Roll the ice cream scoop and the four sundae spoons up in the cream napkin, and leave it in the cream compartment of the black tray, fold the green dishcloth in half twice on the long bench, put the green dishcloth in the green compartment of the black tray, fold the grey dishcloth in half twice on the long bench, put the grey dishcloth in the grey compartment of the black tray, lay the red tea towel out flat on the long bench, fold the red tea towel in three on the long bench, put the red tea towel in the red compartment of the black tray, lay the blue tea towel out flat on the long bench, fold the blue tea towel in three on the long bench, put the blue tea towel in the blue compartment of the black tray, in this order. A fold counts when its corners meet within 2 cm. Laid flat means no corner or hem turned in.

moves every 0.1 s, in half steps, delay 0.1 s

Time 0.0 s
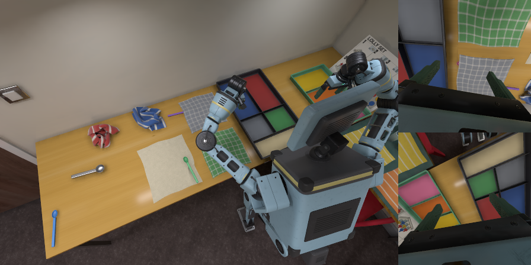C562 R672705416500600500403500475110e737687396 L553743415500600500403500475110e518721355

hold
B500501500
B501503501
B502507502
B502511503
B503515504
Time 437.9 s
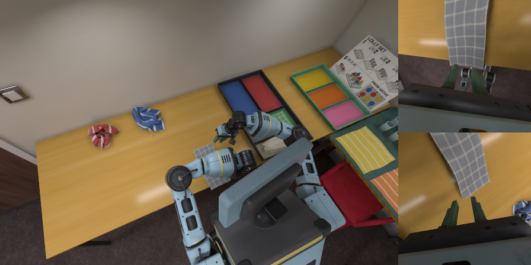C562 R537761374463592491409461484030e632725365 L543761325470595496594530517030e486699304

R517492485490530498500 L467492498505534493500e449502476
R515492484489530500500 L467496498507534494504
R516492487489532500500 L468496498507536492500
R517490485490530498500 L468496498507536492500
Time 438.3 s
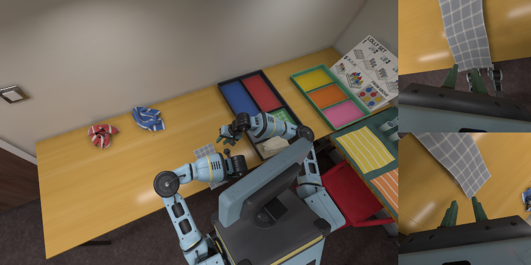C562 R541759371462592493408462508033e636724365 L536759324477597507597524493035e475698298

R517490483490530498500 L468496498507534494500
R515492482489530500504 L466494500507534494500
R515494484489530500500 L465494501505536493500
R513494484490530498503 L465494501505536493504
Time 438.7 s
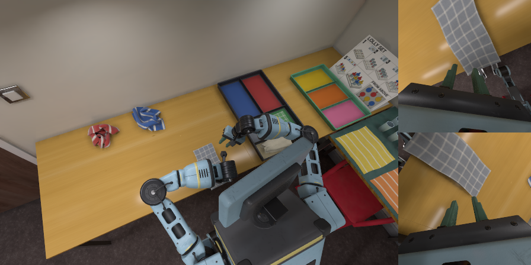C562 R544757368461592495412464532035e641723364 L529758324485597518593520469034e463701291

R514494482490530498500 L464492499507534492500
R515494482490532498500 L464490499507534492500
R517494485490532498500 L466490500505534493500
R516494487490530498500 L468492500507536494500
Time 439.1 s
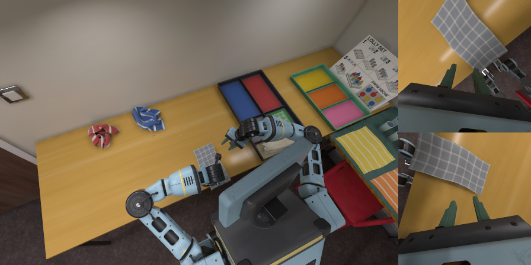C562 R547756364461592497422468554038e644722364 L521756324496597525582517446038e452706281

R518496486489530500506 L468494498507536492500
R517494485489530500504 L467496496507534492504e462520442
R515494484490530498500e512486496 L465494497505534493500
R515494484488530498500 L465494497505536493503
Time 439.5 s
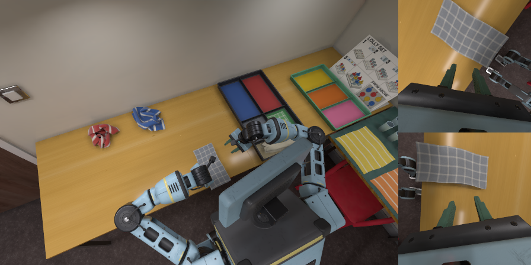C562 R551754361461592499437474573044e648721363 L514755324509595529566516427040e443711269

R515494484487530499500 L466496500507536492500
R514494486492526499500 L472496500507530494500
R513496490494522500500 L478496500504524495500
R508498495496514500500 L487498499503516497500
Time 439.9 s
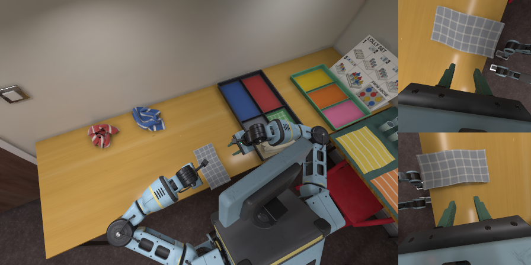C562 R554753358462592501454481587042e650719362 L507754323521593530547517413043e437716258

R503500497498504499505
hold
R500500500500500500496
hold
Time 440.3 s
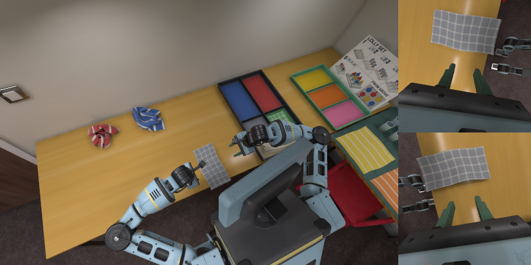C562 R555753357462592501460482590047e651719362 L505753323525592529540518410043e436717255

hold
hold
hold
B496501500
B484503501
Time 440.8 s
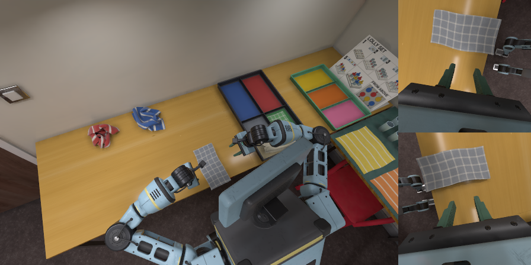C562 R555753357462592501460482590043e651719362 L505753323524592529541518410043e436717256

B469505501
L501496492 B458506501
B457507501
B466505501
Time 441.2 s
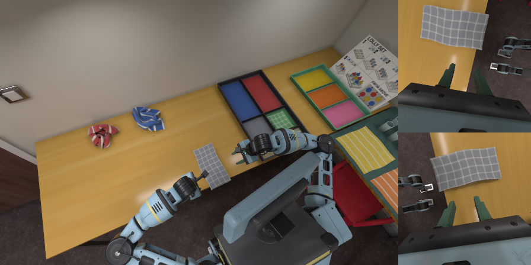C562 R559753343462592501460482590043e654719351 L509753309524592530541518410043e439717244

B482503501
hold
hold
hold
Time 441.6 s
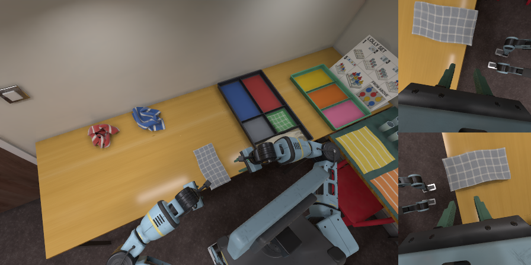C562 R560753336462592501460482590043e656719341 L510753302524592530541518411043e441717234

hold
hold
hold
hold
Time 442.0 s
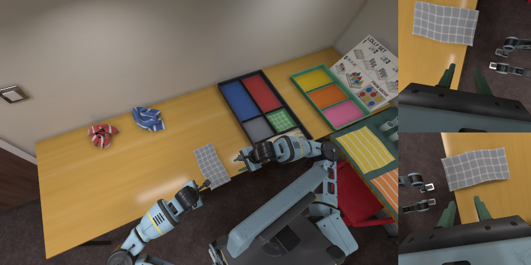C562 R560753337462592501460482590043e656719342 L510753302524592530541518411043e441717235

R497506497501500503504 L507506505503500499504
R493514491504498506503 L515512510507502498503
R491524486505498510500 L527522515511504498500
R490528481506498513500 L533530519514504497500
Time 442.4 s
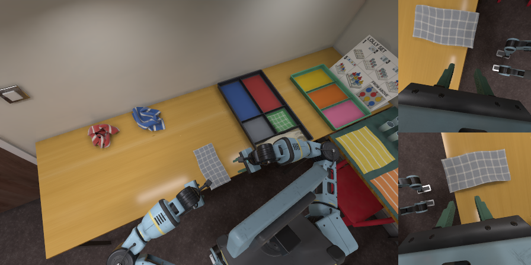C562 R559755335459591502459479589046e656720342 L512755304525591533540521411046e441718235

R488532482508498514500 L533532521515502495500
R485532483509498514503 L531534520515502495503
R486534482508496514500 L531532520517504496500
R486532482508496514500 L533530519516504498505
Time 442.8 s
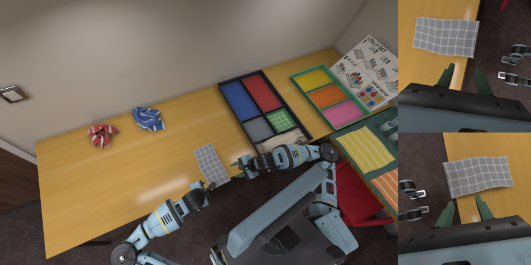C562 R556762331450586507461470587049e658725342 L519762309529586542539529413050e442723239

R488532482508498514500 L536530518516504498500
R490532481508498514503 L534532517517504496500e507522516
R489534483508498512500 L530534516514502497500
R488536487509498510500 L525536514513502499500
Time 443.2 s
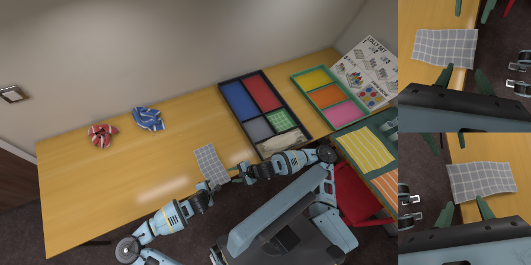C562 R554769327441580510462461584052e660731341 L527769313532580551537539416051e444728243

R489540489510498508500 L517540511514502503500
R490544492512500507500e496530499 L512540509513500505503
R487540499514500508500e496530499 L508538514515500506500
R486532508516500508505e494528498 L503532520517500507500
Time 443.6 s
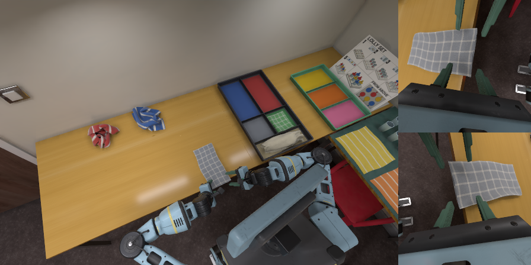C562 R551778325436575517464452580052e659738341 L530778315530575558536548420054e446735246

R486520518517500507500 L497522525517500507500
R488508521515500506496 L492510525514500508500
R492498514509500504500 L492498516509500505500
R498494506504500501495 L496492505504498501496
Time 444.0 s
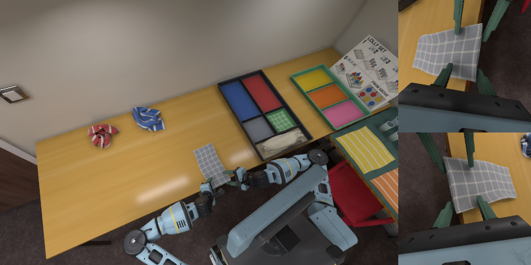C562 R548781329433570525467442574054e658743340 L530782320527570566533558426054e447741247

R500488500 L501488498
R501484496500500500497 L501484496500500500494
R500482496 L501482498
R499482497 L499484497500500500497
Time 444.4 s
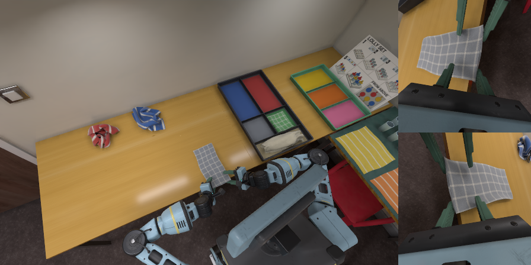C562 R548779329432569525467441574047e658742341 L529779320526569567533559426048e447740247

R498482499 L499484497e496484499
R500482500500500500496 L501484498
R502486501 L502488501
R502490501 L500490500
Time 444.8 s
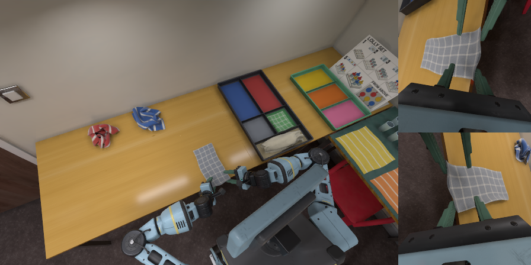C562 R548775328432569525467441573043e657740341 L530775320526569567533559426045e446737247

hold
L500498500500500500503
hold
L500500500500500500495
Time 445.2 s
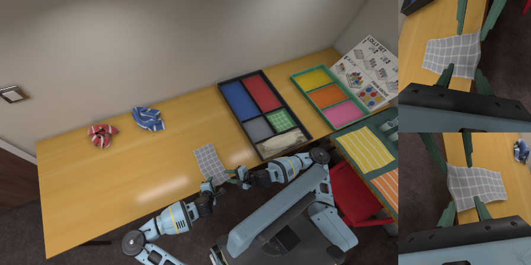C562 R548774328432569525467441573043e658739341 L530774320526569567533559426048e446736247

hold
hold
hold
R499500502500500500495 L500500500500500500495
R499502502500500500492 L499502502500500500492
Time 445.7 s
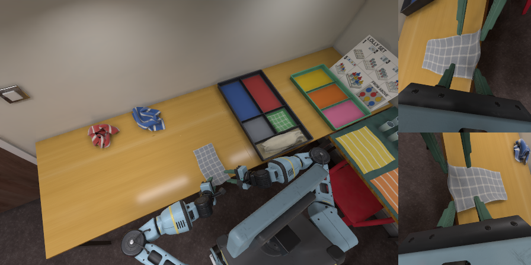C562 R548774328432569525467441573043e658739341 L529774320526569567533559426044e446736247

R499502502499500502493 L499502502500500500494
R500504500499500502492 L502502501500500500492
hold
R501504498500500500494 L501502498500500500494
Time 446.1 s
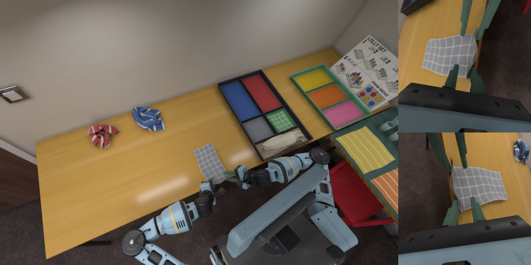C562 R548774329432569525467441574027e658739341 L530775320526569567533559426028e446736247

R501504496 L500502496
R502502494498500499495 L500504494498500499495
R502502494 L501504496
R502504494500500500494 L501504496500500500494
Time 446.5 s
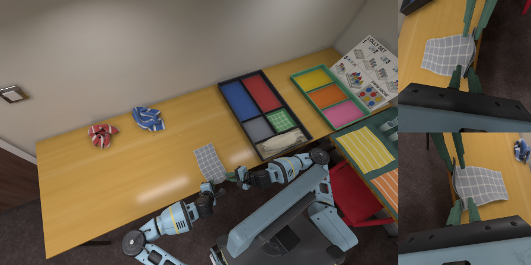C562 R548775328432569525467441574016e658740341 L530775319526570567533559426017e446737247

L501504496
R501504496500500500497 L501504496500500500497
R502504494 L503504497
R502506494500500500497 L504504495500500500497
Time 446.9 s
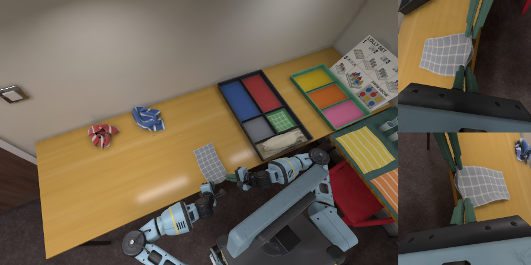C562 R549776327432569525467441574005e658740341 L530776318526570567533558426006e446737247

R501504496 L504504495
R501504496 L502504494
R501502496
L501502498500500500497
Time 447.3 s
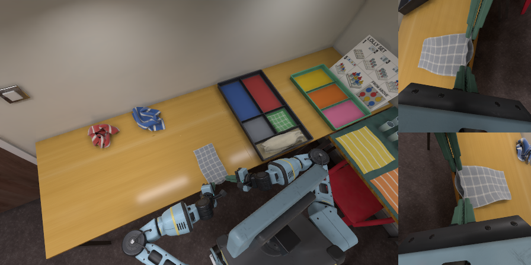C562 R549777326432569525467441574003e658741341 L531777317526570567533559426003e447738247

hold
hold
hold
R499494502497500497500 L499494502496500499500
R499488502493500495500 L499488504493500497500
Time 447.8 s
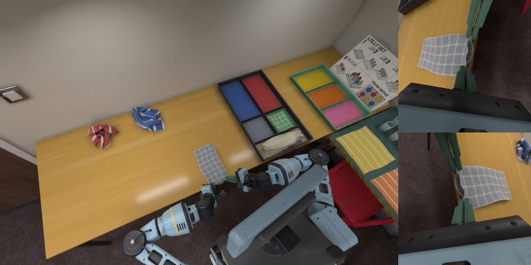C562 R549777326432569525467441574003e658741341 L531777317526569567533559426003e447738247

R498480506489500496500e496470505 L497480507489500496500
R497474507487500495500 L496474511487500495500
R498474512484500492500 L495472513483500493500
R495476513482500491500 L493472512482500491500e500466504
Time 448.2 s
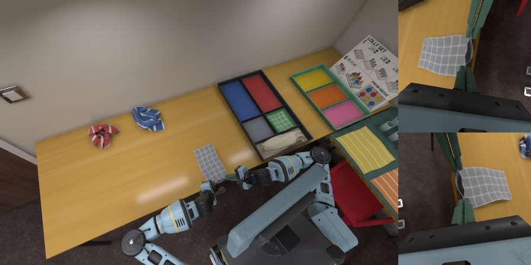C562 R549773327435573520465448578003e657736342 L530773318528573562535552422003e446734248

R494478515482500491500 L492474514482500491500
R492478516481500493500 L492478516481500493500
R491478518479500492500 L492480516479500492500
R491478518480500490500 L492478516480500490500
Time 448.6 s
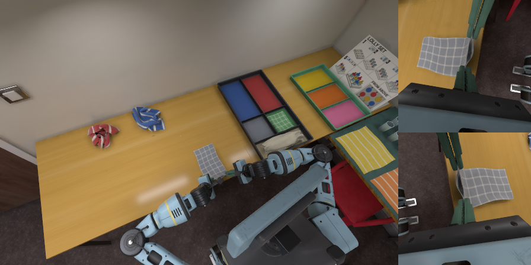C562 R548768330440579509462461584003e656731342 L529768321533579551538538416003e447728249

R492478516482500491500 L490478513480500490500
R492480514481500493500 L489478513481500493500
R493482512483500493500 L491482512485500494500
R496486509490500494500 L495488509489500496500
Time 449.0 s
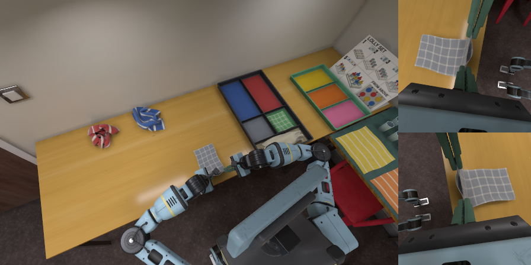C562 R546763334445583497460477589003e652728343 L527763325539583539540523411003e448726252

R498492506495500496500 L497494503
L498498499498500499500
hold
hold
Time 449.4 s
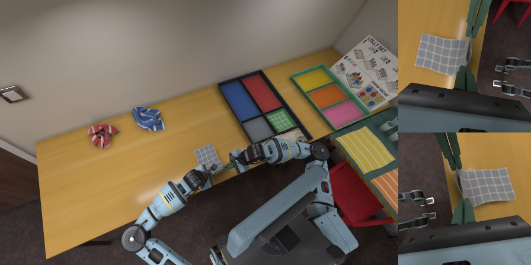C562 R545761335447585493460482590003e650727344 L526761326541584535540518410003e449725253

hold
L500500500
R503502499
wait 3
B505500500
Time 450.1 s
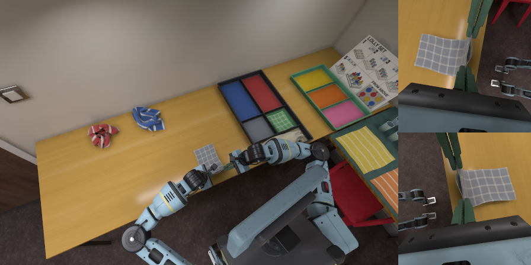C562 R545761335447585493460482590003e650728344 L526761326541584535540518410003e449725253

B516500500
B532501501
B545501501
B551501501
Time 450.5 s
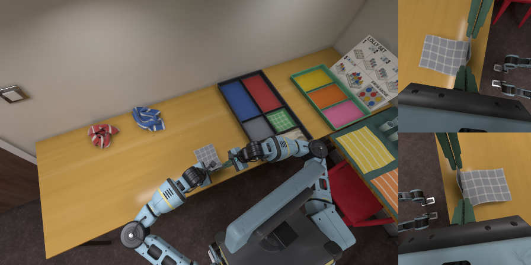C562 R543761340447584493460482590003e647728350 L524761331540584535540518410003e446725259

B550501501
B541501501
B527501500
hold
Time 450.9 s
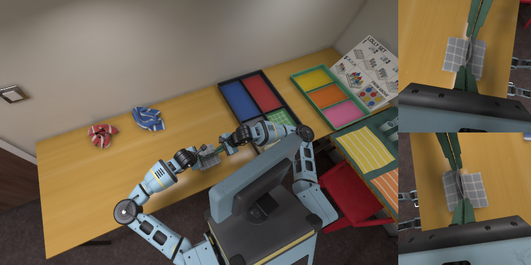C562 R533762360447585492459483590003e638728369 L513761351541584535541517410003e437725277

hold
hold
hold
hold
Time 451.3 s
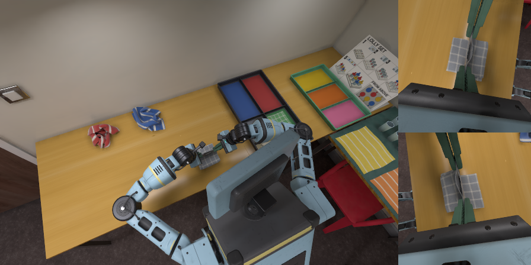C562 R532761361447585493459482590003e637728371 L513761352541584535540518410003e436725280

hold
hold
hold
hold
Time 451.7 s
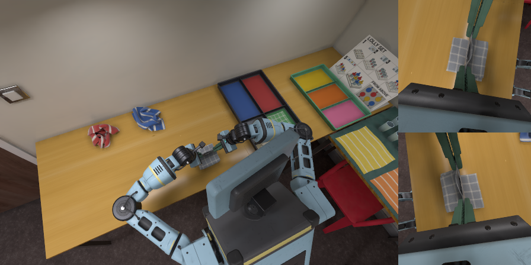C562 R532761362447585493459482590003e637728371 L513761353541584535541518410003e436725280

R499504504494500498500 L499504504494500498500
R497506507487500495500 L499506508487500495500
R495510513482500491500 L497512514480500490500
R493512517476500489500 L496514516476500489500
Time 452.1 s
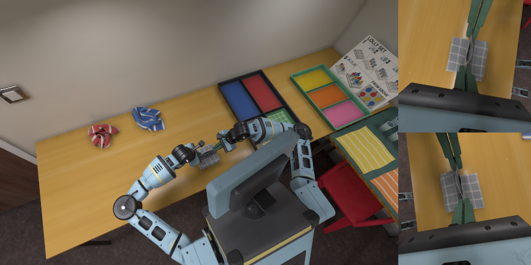C562 R531762362449585489459487590003e636728371 L512762353542585531541513410003e437726281

R493514517474500490500 L494514515474500490500
R493514517474502490500 L494514515474500490500
R493514517475502488500 L494516515475500488500
R493516517473500487500 L494516515475500488500
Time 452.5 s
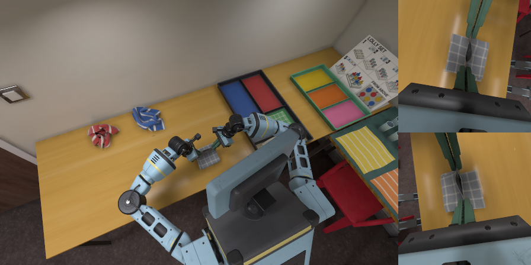C562 R530765366455585473459507591003e630731372 L511765357549586515541492409003e440728286

R493516517475500488500 L494516515474500490500
R493516517475500488500 L496516516472500489500
R494518515475500488500 L497518514473500487500
R495520513475500488500 L496520511475500488500
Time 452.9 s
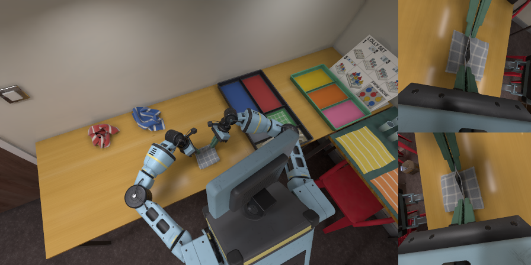C562 R529768370463582456461529587003e622734372 L510768360557582498539471413003e445732292

R496522511475500488500 L494520510474500490500
R494522510474500490500 L493518512474500490500
R494522510473500487500 L496520511475500488500
R496520511475500488500 L497520507475500488500
